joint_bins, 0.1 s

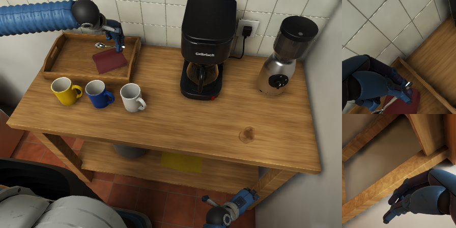R joints -35 12 22 111 -30 -36 54, 320 -634 615, 21 -37 -91, 70 -59 40, 15, tips 15 27 144, 23 56 142, 6 56 142, -11 57 138. L joints 78 28 -86 101 49 -75 73, 742 -28 992, -6 -6 -100, -99 10 6, 0, tips 15 -36 143, 24 -45 143, 6 -45 142, -9 -35 57. Torso joints 473. Camera 29 -385 1667, 53 11 -84, 17 -99 -2

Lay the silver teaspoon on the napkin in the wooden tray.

128 128 128 128 128 128 128 32 128 128 128 128 128 128 128 128 128 128 128 128 126 129 128 123 128 133 124 0 128 128 128 128 128 128 128 128 128 128 128 128 128
